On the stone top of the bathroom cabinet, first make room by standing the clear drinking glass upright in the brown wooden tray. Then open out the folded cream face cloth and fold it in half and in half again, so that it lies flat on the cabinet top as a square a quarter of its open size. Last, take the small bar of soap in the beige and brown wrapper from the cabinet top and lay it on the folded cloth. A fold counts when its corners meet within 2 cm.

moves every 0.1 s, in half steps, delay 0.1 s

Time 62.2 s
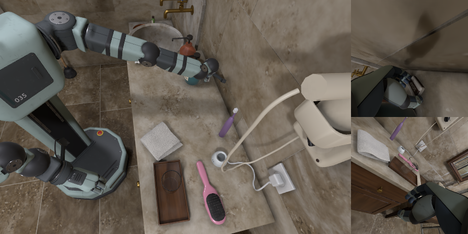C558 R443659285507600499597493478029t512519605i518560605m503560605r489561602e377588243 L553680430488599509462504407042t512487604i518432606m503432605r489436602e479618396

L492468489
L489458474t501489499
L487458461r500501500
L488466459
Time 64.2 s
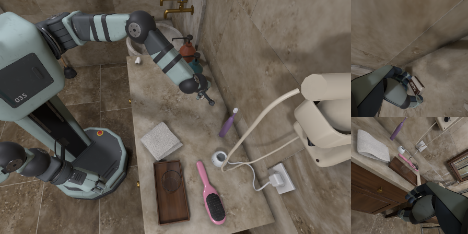C558 R443659285507600499597493478029t512519605i518560605m503560605r489561602e377588243 L535665384492599512438505422041t513487605i518432605m503433605r489438602e475580381

L431496421499522502500
L432494423499522502500e478468465
L432494423500522500500e472470454
L432494423500520500500
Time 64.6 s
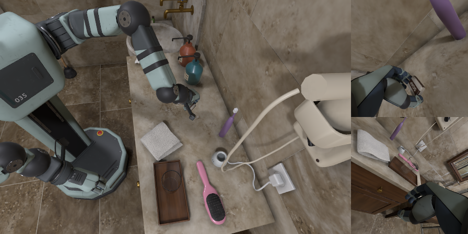C558 R444659285507600499597493478029t512519605i518560605m503560605r489561602e377588243 L521664367494599513426505433041t513487605i518432605m503433605r489438602e470572375

L432494423499520502500
L431496425499522502500
L433494426500522500500
L436496425500520500500e463490446
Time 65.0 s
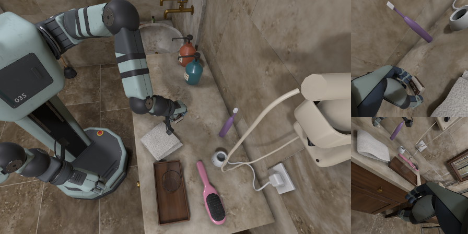C558 R443659285507600499597493478029t512519605i518560605m503560605r489561602e377588243 L506663351496599514416505446041t513487605i518432605m503433605r489438602e464568367

L440502430499520502500e459492444
L444510439499518502500
L457522452
L471532464
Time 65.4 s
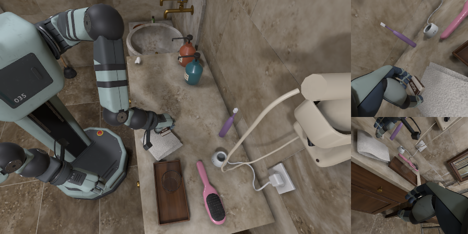C558 R443659285507600499597493478029t512519605i518560605m503560605r489561602e377588243 L495666337497599515410504456041t513487605i518432605m503433605r489438602e457568356

L480536474
L483536480
L491528491t500489498i499508499m501503500
L496520498
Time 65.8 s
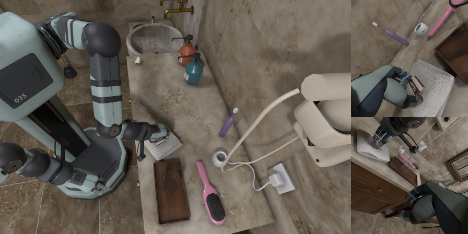C558 R443659285507600499597493478029t512519605i518560605m503560605r489561602e377588243 L491673332497599515410504456041t512487605i518432605m503433605r489438602e456575351

L499510502
hold
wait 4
L500498504
hold
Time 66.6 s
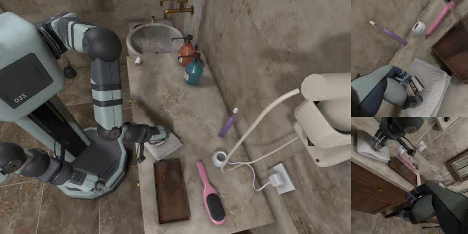C558 R443659285507600499597493478029t512519605i518560605m503560605r489561602e377588243 L491675332497599514410504456041t512487604i518433605m504433605r489438602e456576350

hold
hold
L501502503
L501504503t501492499i500506499m500502500
L498504504t500497500i500502500m500501500
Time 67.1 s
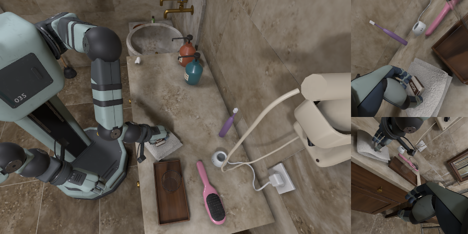C558 R443659285507600499597493478029t512519605i518560605m503560605r489561602e377588243 L492675332497599514410504456042t512487604i518433605m504433605r489438602e456576350

Lt500501500i500499500m500499500
Lr500499500
Lt500501500i500499500m500499500r500498500
Li500499500m500499500
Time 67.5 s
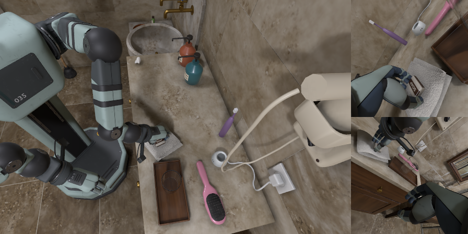C558 R443659285507600499597493478029t512519605i518560605m503560605r489561602e377588243 L492675332497599514410504456045t512489604i518431605m504431605r489438602e456576350

L499498502t500501500i500498500m500498500r500498500
L499496502t500505500i500496500m500495500r500495500
L499492502t500502500i500499500m500499500r500495500
L499474502t501505500i500497500m500497500r500491500
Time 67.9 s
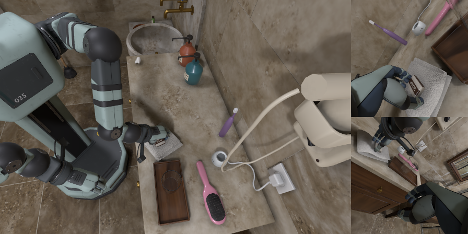C558 R443659285507600499597493478029t512519605i518560605m503560605r489561602e377588243 L492675332497599514410504456051t512492604i518428605m504428605r489433602e456576350

L498452504t501502500i500499500m500499500r500494500
L497428510t501505500i500496500m500496500r500493500
L496418520498502499500t500501500i500499500m500499500r500498500
L493420539496510495500t500504500i500496500m500496500r500496500
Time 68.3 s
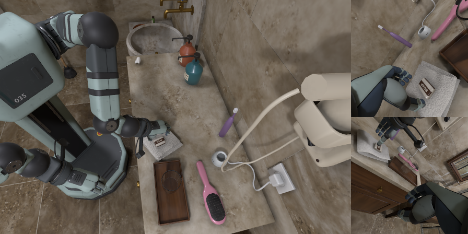C558 R443659285507600499597493478029t512519605i518560605m503560605r489561602e377588243 L491661334498599514410504457057t513495604i518425605m504426605r489425602e454565356

L491430561492518494500t500502500i500499500m500499500r500499500
L489440576489520494500t500505500i500496500m500496500r500496500
L489448580491520495500t500502500i500499500m500499500r500499500
L488452582492520494500t500504500i500496500m500496500r500496500
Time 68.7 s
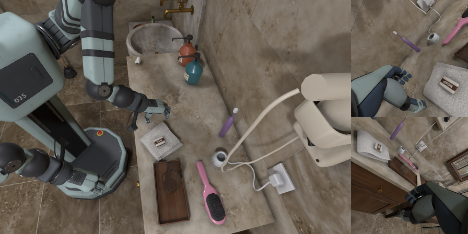C558 R443659285507600499597493478029t512519605i518560605m503560605r489561602e377588243 L490648349503600508405506469064t513499604i518422605m504423605r489422602e454549375

L488456575492518494500t500501500i500498500m500498500r500498500
L490466558493512496500t500504500i500495500m500495500r500495500
L493476539495508497500t500507500i500493500m500493500r500493500
L496488520498506499500t500509499i500492499m500491500r500490500
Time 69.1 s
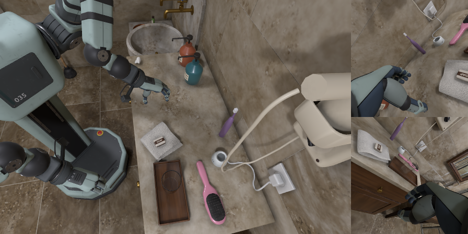C558 R443659285507600499597493478029t512519605i518560605m503560605r489561602e377588243 L488640362507600501403507479075t512504605i518416605m504417605r489417603e452542393

Lm500493500
hold
hold
hold
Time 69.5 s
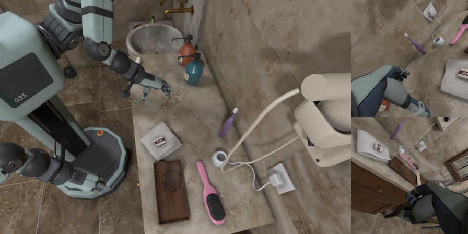C558 R444659285507600499597493478029t512519605i518560605m503560605r489561602e377588243 L488640362507600501402507480080t512510603i518411604m503410605r489409602e451542395

hold
hold
L499498502
hold
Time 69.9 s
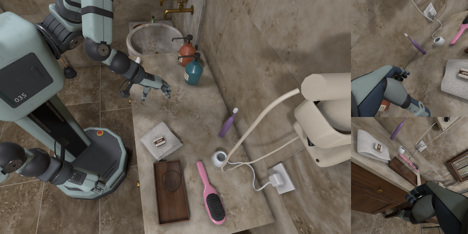C558 R443659285507600499597493478029t512519605i518560605m503560605r489561602e377588243 L488640362507600501402507480080t512510603i518411604m503410605r489409602e451542395

hold
hold
hold
hold
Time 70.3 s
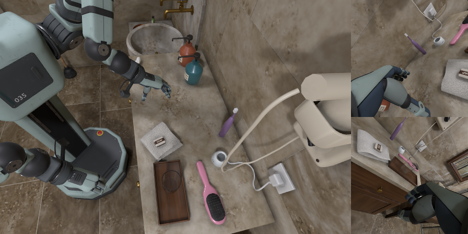C558 R443659285507600499597493478029t512519605i518560605m503560605r489561602e377588243 L488640362507600501402507480080t512510603i518411604m503410605r489409603e451542395

done
